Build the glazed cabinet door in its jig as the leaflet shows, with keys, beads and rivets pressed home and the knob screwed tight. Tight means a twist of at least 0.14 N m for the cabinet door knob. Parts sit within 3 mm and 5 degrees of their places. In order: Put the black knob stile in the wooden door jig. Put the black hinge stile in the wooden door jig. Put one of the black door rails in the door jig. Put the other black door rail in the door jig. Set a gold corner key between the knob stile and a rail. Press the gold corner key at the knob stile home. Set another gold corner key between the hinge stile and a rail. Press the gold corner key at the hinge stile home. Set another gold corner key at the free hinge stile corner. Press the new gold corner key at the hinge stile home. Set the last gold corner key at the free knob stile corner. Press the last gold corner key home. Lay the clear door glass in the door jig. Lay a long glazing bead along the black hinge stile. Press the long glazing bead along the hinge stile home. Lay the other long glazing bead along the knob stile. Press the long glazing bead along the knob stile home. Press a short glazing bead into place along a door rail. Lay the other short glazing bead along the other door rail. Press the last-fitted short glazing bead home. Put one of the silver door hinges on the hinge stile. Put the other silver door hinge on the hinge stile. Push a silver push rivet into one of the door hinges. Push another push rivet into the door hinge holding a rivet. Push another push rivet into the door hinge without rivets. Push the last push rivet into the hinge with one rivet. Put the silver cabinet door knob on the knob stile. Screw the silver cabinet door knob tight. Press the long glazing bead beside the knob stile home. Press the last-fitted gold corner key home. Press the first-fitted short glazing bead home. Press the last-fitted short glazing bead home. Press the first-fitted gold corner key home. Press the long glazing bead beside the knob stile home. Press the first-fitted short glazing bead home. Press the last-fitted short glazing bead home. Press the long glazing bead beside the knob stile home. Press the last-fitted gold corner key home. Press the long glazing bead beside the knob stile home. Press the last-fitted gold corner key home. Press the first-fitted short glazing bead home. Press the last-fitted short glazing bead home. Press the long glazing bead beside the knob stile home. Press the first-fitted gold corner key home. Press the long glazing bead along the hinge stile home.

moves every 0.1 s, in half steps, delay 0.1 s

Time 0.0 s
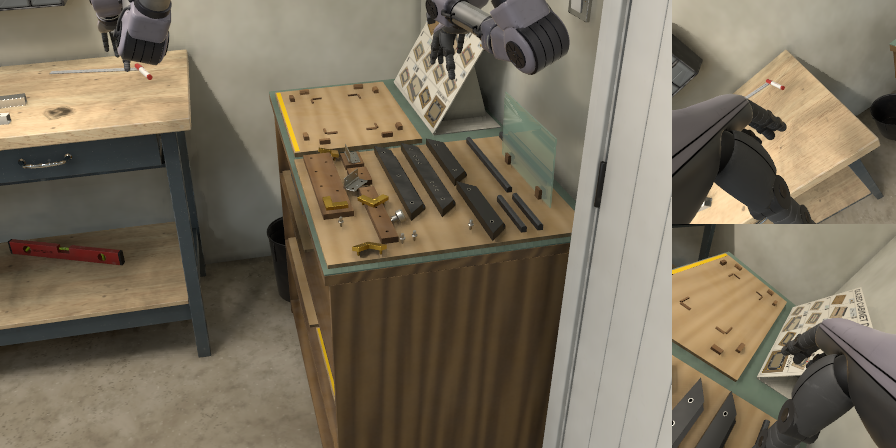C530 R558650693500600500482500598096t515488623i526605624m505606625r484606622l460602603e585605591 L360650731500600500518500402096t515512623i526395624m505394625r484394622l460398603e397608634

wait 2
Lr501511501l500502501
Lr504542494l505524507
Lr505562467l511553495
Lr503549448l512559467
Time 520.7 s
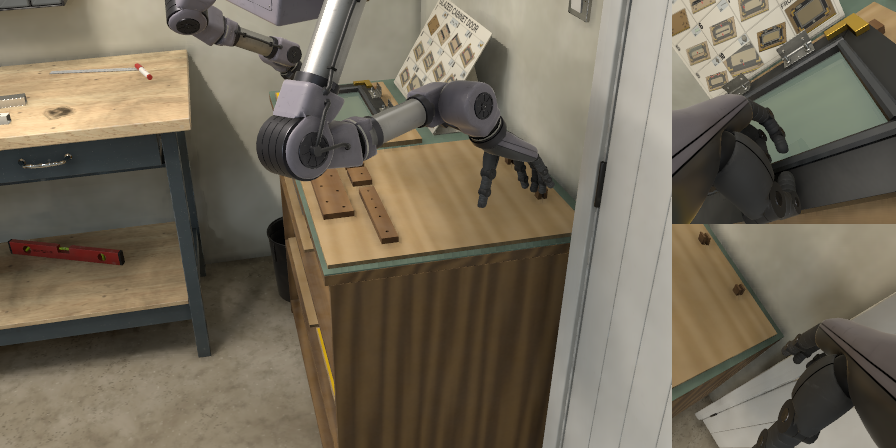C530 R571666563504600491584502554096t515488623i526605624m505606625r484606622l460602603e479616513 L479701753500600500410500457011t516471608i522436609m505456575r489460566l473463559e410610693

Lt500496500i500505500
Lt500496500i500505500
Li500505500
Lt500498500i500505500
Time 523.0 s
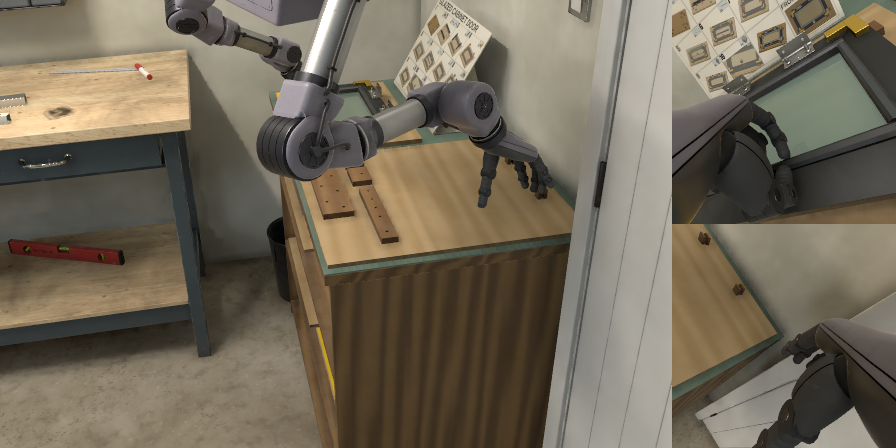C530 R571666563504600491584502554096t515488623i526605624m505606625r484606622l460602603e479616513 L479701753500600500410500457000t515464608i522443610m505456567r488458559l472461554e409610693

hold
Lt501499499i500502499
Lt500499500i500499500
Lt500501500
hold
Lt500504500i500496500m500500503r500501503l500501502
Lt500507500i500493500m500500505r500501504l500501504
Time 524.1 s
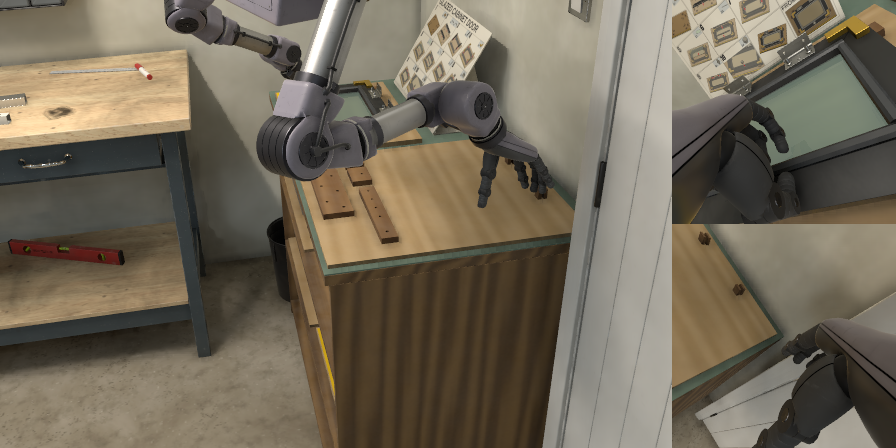C530 R571666563504600491584502554096t515488623i526605624m505606625r484606622l460602603e479616513 L479700753500600500410500457011t515472608i522435610m505457572r489459564l473462558e409609693

L500488500t500502500i500498500m500500501l500500501
L500466498
L497454476
L495460440500504500500
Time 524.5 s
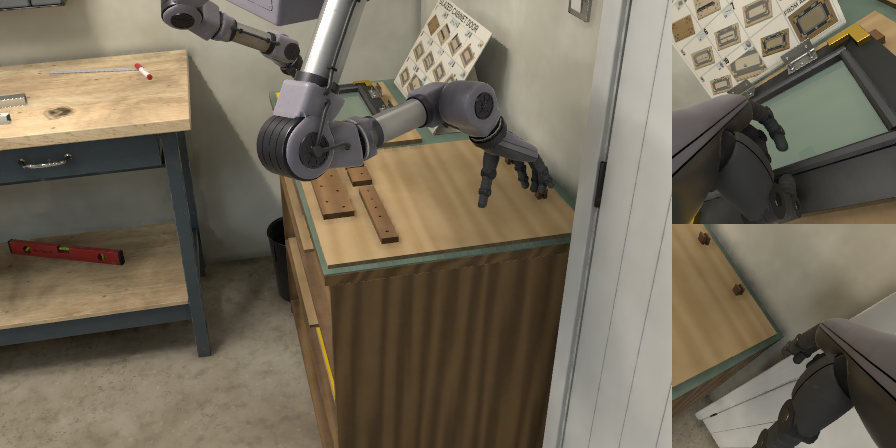C530 R571666563504600491584502554096t515488623i526605624m505606625r484606622l460602603e479616513 L479697753500600500410500457014t515474608i523433610m505457574r489460566l473462559e407607694

L494474410
L493488400498504498500
L493498406498504498500
L493508418
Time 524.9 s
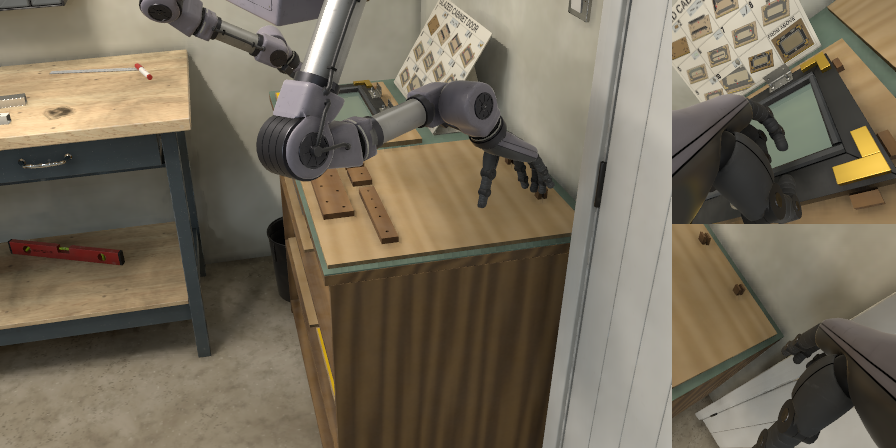C530 R571666563504600491584502554096t515488623i526605624m505606625r484606622l460602603e479616513 L478691735500600500409500459015t515474608i523433610m505457574r489460566l473462559e398601689

L496516444500502500500
L499522470
L501518490
hold
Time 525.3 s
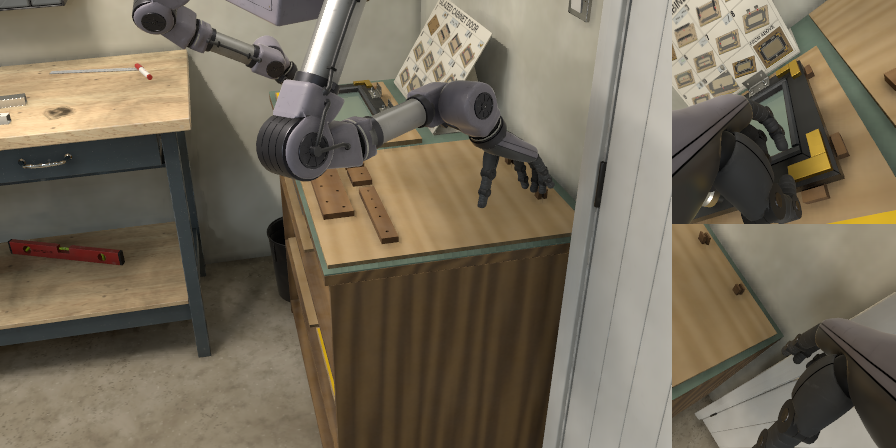C530 R571666563504600491584502554096t515488623i526605624m505606625r484606622l460602603e479616513 L477695725500600500408500460015t515474608i523433610m505457574r489460566l473462559e395605679

hold
hold
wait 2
L500500502
hold
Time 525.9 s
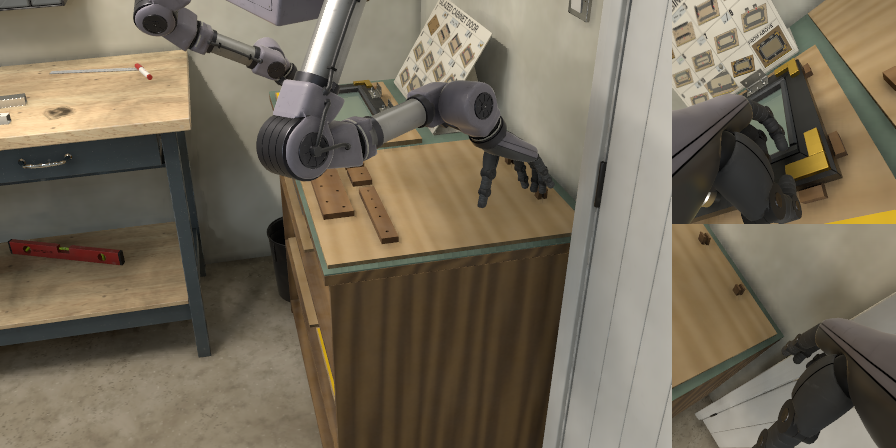C530 R571666563504600491584502554096t515488623i526605624m505606625r484606622l460602603e479616513 L477695725500600500408500460015t515474608i523433610m505457574r489460566l473462559e396605678

hold
hold
L498512500500502500500
L498526500
L498530498
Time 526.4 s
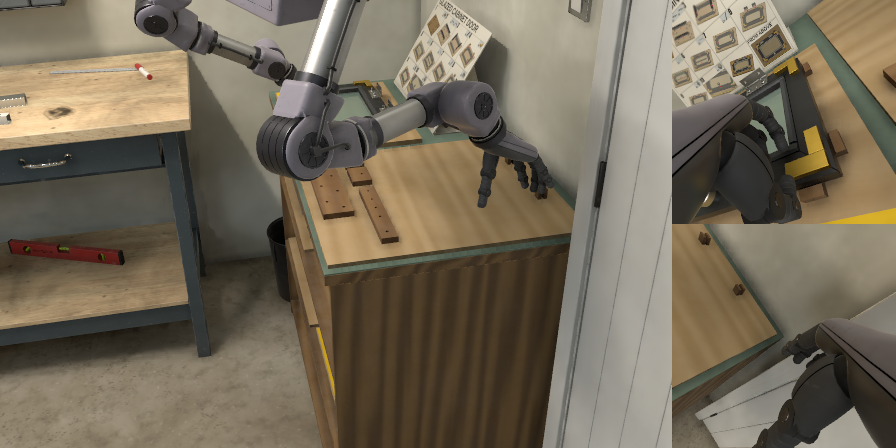C530 R571666563504600491584502554096t515488623i526605624m505606625r484606622l460602603e479616513 L477697725500600500408500461015t515474608i523433610m505457574r489460566l473462559e396606678

L500522498
L500512500
hold
hold
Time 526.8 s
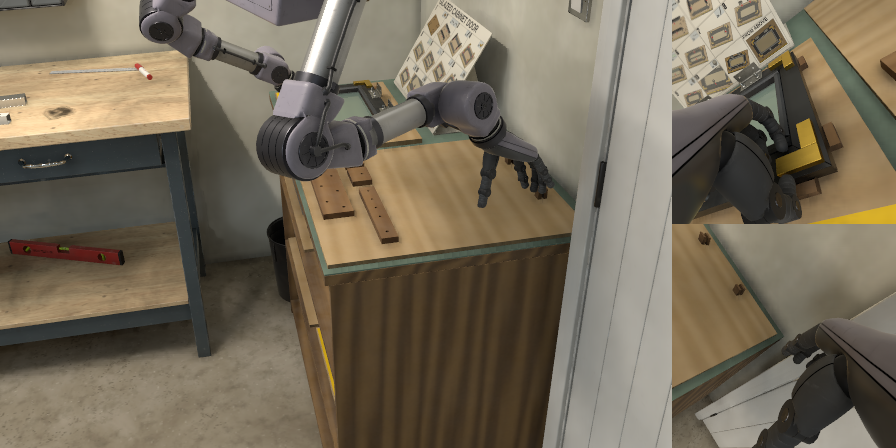C530 R571666563504600491584502554096t515488623i526605624m505606625r484606622l460602603e479616513 L477700725500600500408500461014t515474608i523434609m505457574r489460566l473462559e399609676

Lt501498500i500501501
Lt501495500i500504501
Lt500495500
Li500505500
Lt500503500i500505500
Li499505500
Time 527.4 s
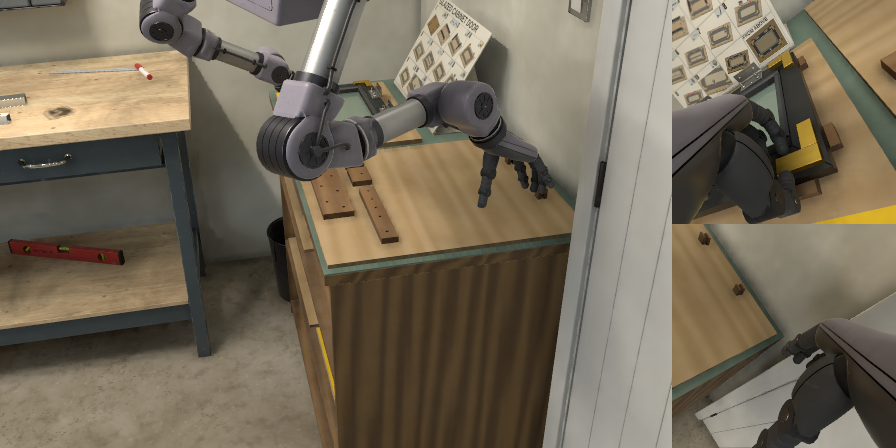C530 R571666563504600491584502554096t515488623i526605624m505606625r484606622l460602603e479616513 L477701725500600500408500461008t515470608i522438610m505457574r489460566l473462559e399609676

Lt500500499i500501499
Lt500496499i500502498m500500497r500500498l500500498
Lr500500497
Lt501497500i500503499m500500497r500500497l500500497
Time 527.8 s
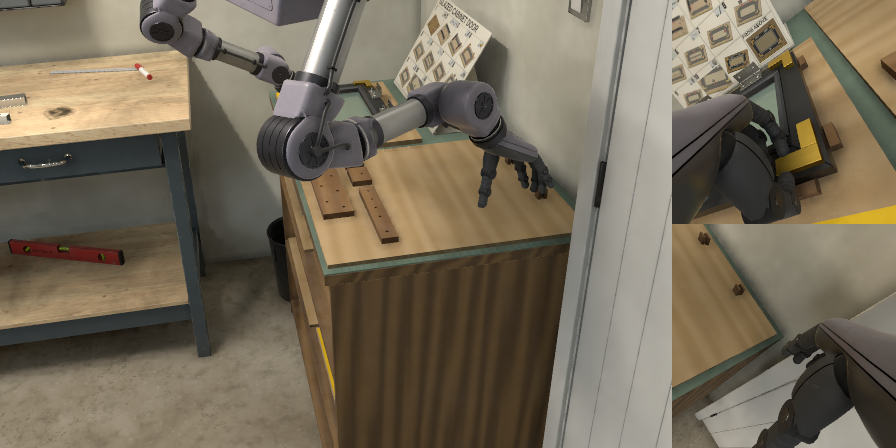C530 R571666563504600491584502554096t515488623i526605624m505606625r484606622l460602603e479616513 L477701725500600500408500461008t515471608i522440609m505456573r489460565l473462559e399609676

Lm500500497r500500497
Lt500498499i500504499m500500497r500500497l500500498
Lm500500497r500499498l500499498
Lt500498499m500500497r500499498
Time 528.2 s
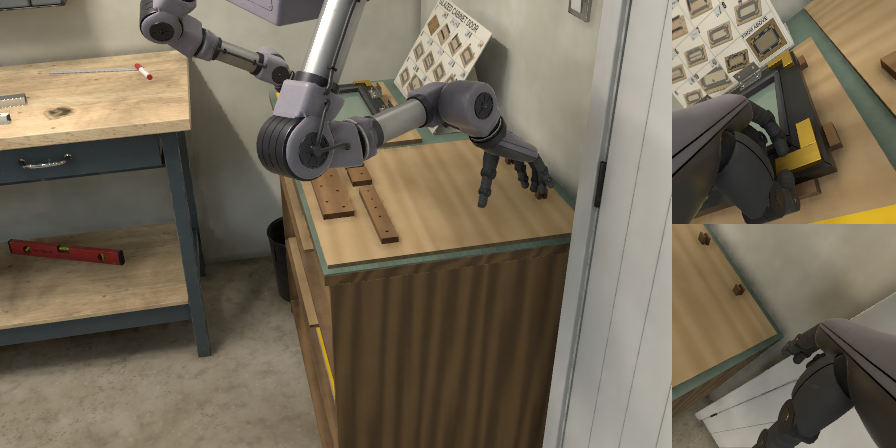C530 R571666563504600491584502554096t515488623i526605624m505606625r484606622l460602603e479616513 L477701725500600500408500461006t516469608i522440609m505456569r489460561l473462556e399609676

Ll500499498
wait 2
L498500500
L498498500
L498496500
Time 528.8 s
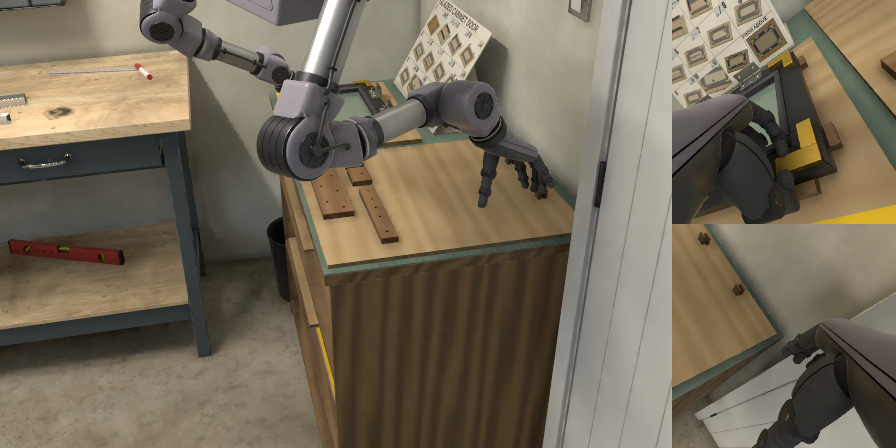C530 R571666563504600491584502554096t515488623i526605624m505606625r484606622l460602603e479616513 L477701725500600500408500461006t515469608i522441609m505456566r488459559l473461553e399609676

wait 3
Lt500499500i500502499
Lt500501500i500500501
Li500499500
hold
Lt500502500i500499499
Li500499500
L500498500t500505500i500495500
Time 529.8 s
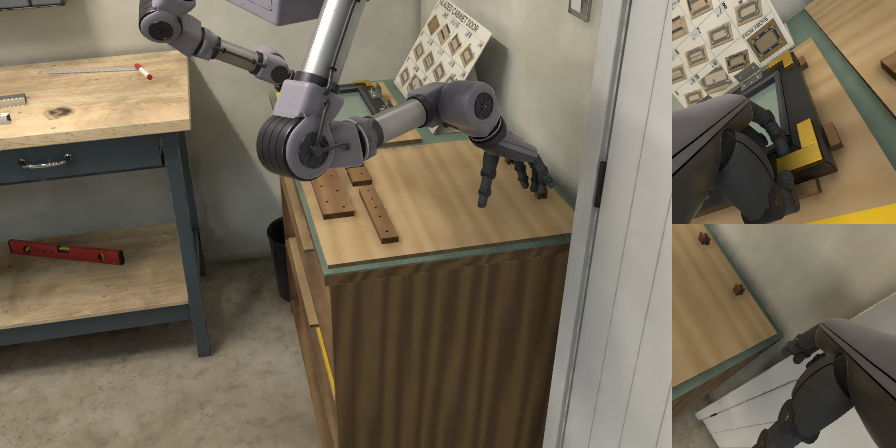C530 R571666563504600491584502554096t515488623i526605624m505606625r484606622l460602603e479616513 L477700725500600500408500461008t515470607i522439610m505456566r488459559l473461553e398609676

Lt500503501i501494500m500500504r500501503l500501503
Li500496500m500500506r500501505l500501504
Lm500500506r500501505l500501505
Lm500500504r500500504
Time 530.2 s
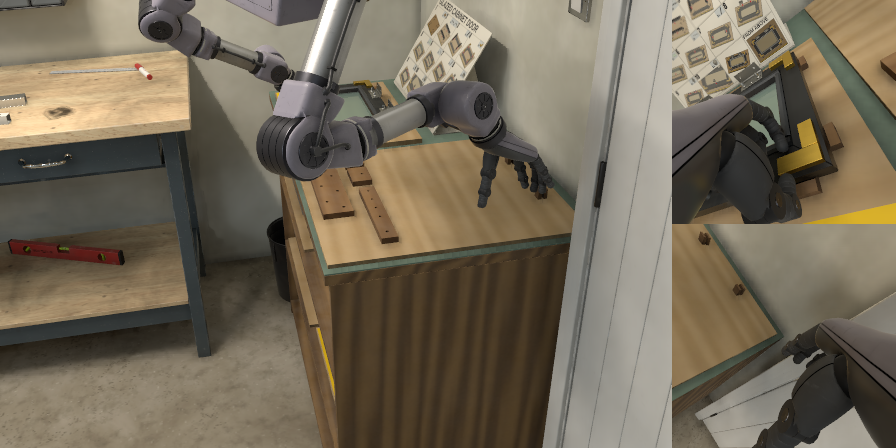C530 R571666563504600491584502554096t515488623i526605624m505606625r484606622l460602603e479616513 L476700725500600500408500461014t515474608i523433610m505457570r489460562l473462556e398609676

hold
L500502500l500500501
L502506500
L502510500
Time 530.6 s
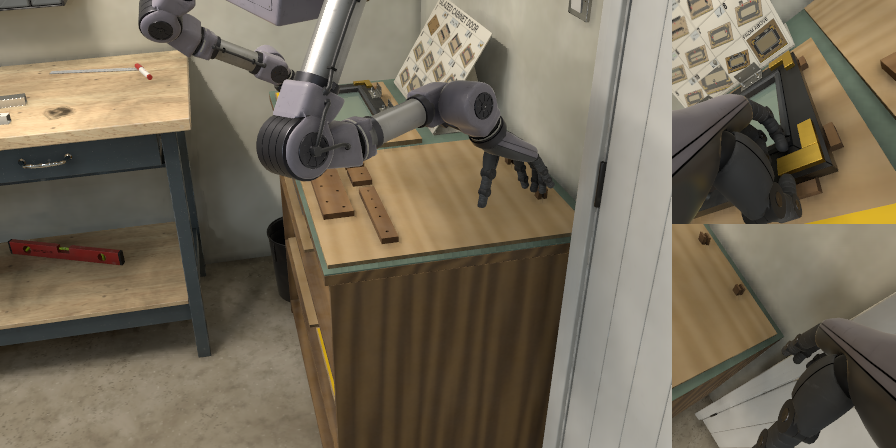C530 R571666563504600491584502554096t515488623i526605624m505606625r484606622l460602603e479616513 L477700725500600500408500461014t515474608i523433610m505457574r489460566l473462559e398609676

hold
L498508498
hold
Lt500497500i500502501
Lt500495500i500503502
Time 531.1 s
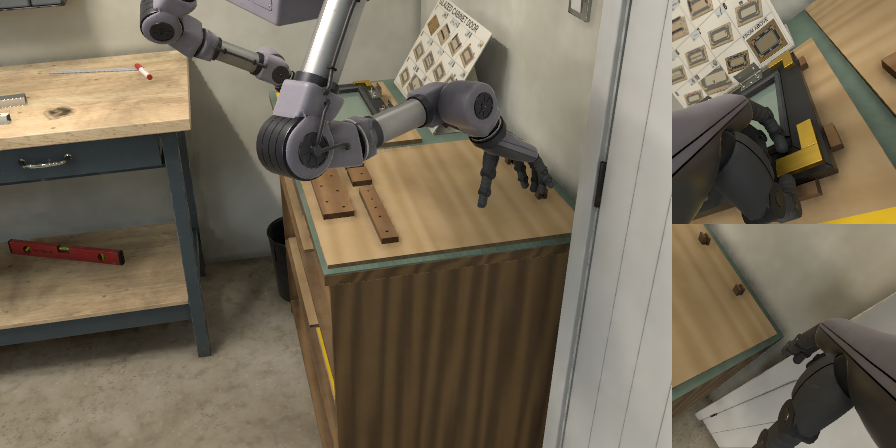C530 R571666563504600491584502554096t515488623i526605624m505606625r484606622l460602603e479616513 L477701725501600500408501461013t515474608i523435608m505457574r489460566l473462559e399609676

Li500503501
Lt500501500i500503501
Li499504501
hold
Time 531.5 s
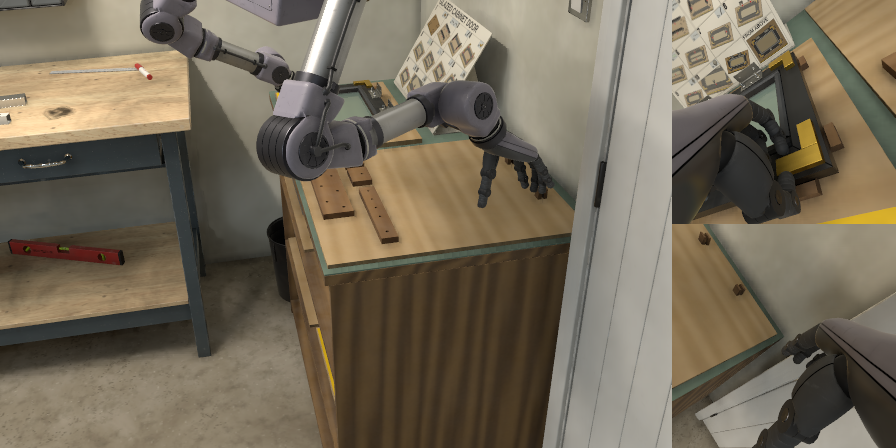C530 R571666563504600491584502554096t515488623i526605624m505606625r484606622l460602603e479616513 L477701725501600500408501461009t515471609i522438609m505457574r489460566l473462559e399609676

Li499504501
Li499504501
Li500502501
Lt501495499i500501499
Lt501493498i500503498m500500497r500500497l500500498
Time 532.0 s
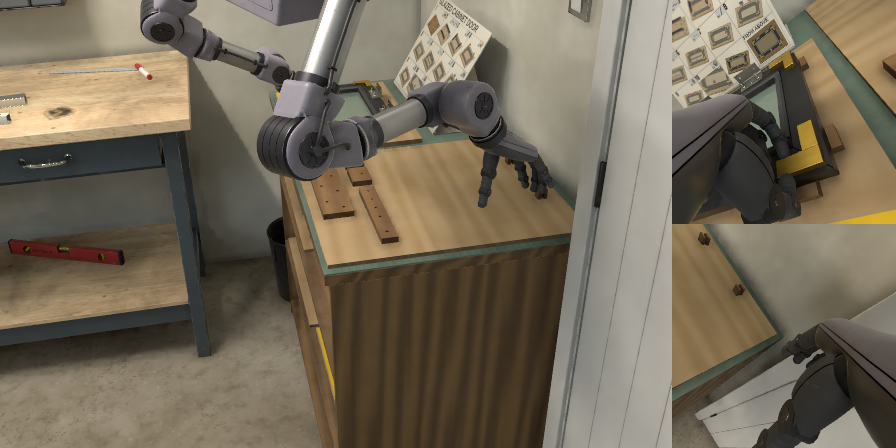C530 R571666563504600491584502554096t515488623i526605624m505606625r484606622l460602603e479616513 L477701726501600500408501461008t515473609i522443610m505457574r489460566l473462559e399610676

Li500504498
Lt501494498m500500497r500500497l500500497
Lm500500497r500500497
Lm500500497l500500498
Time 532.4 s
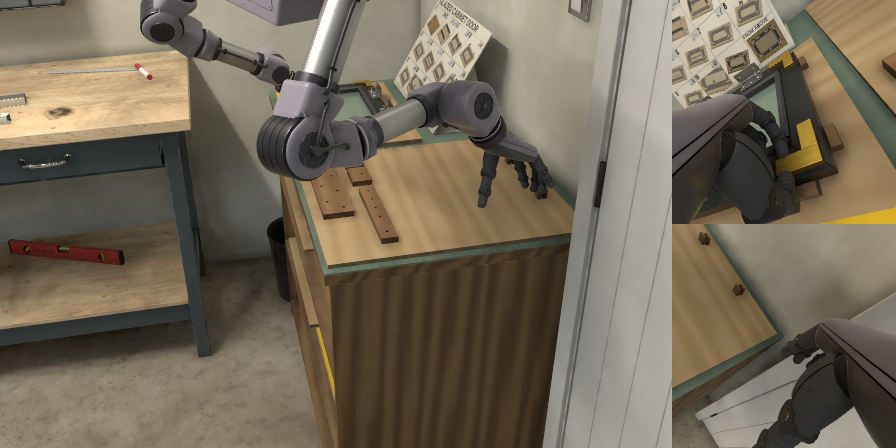C530 R571666563504600491584502554096t515488623i526605624m505606625r484606622l460602603e479616513 L477701725501600500408501461006t515470608i522442609m505457570r489460562l473462557e399610676

Lm500500497r500500497l500500498
hold
Lm500500497r500499497l500499498
hold
Lm500500497r500499498l500499498
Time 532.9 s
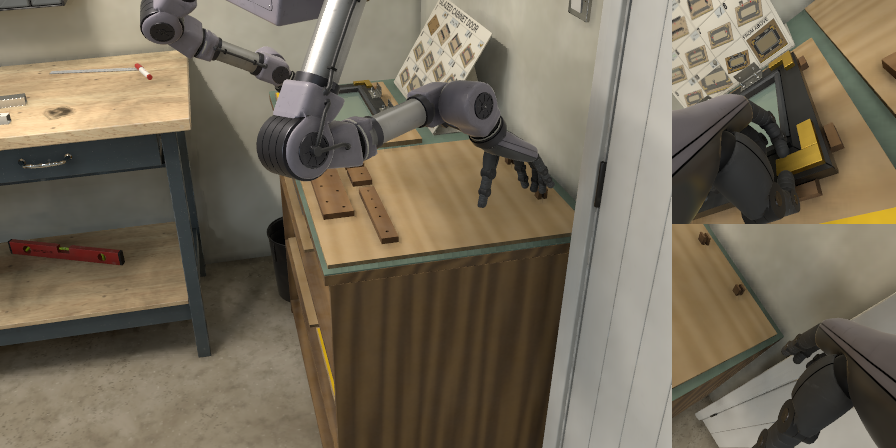C530 R571666563504600491584502554096t515488623i526605624m505606625r484606622l460602603e479616513 L477701725501600500408501461006t515470608i522442609m505456566r488459559l473462554e399610676

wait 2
L496504498t500495498m500499499r500499499l500499499
L496502498
L498500498
L498498498
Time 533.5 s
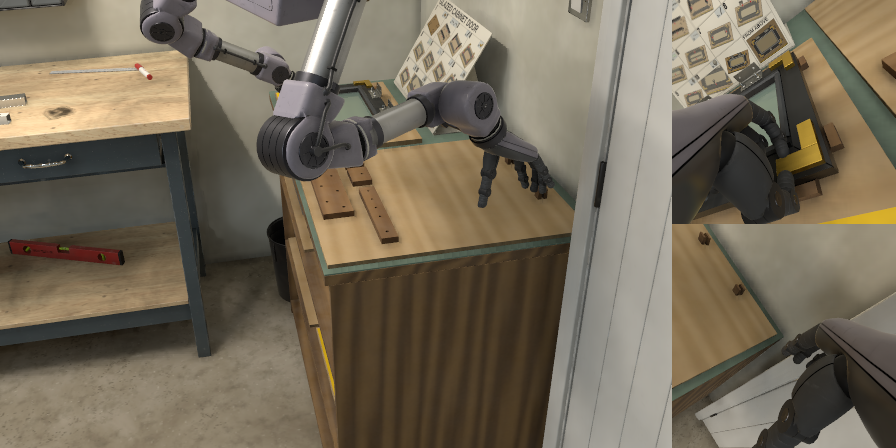C530 R571666563504600491584502554096t515488623i526605624m505606625r484606622l460602603e479616513 L477701725500600500408500461006t515470608i522442609m505456563r488458556l472460552e399609676

hold
Lt501496499i499506497l500499499
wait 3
L498498498
hold
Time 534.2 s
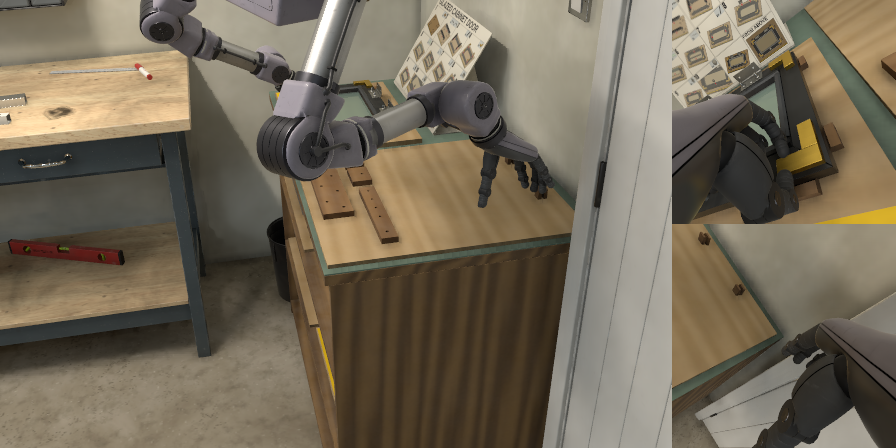C530 R571666563504600491584502554096t515488623i526605624m505606625r484606622l460602603e479616513 L477700725500600500408500461006t515469608i522441610m505456563r488458556l472459551e399609676

L498496500
hold
hold
hold
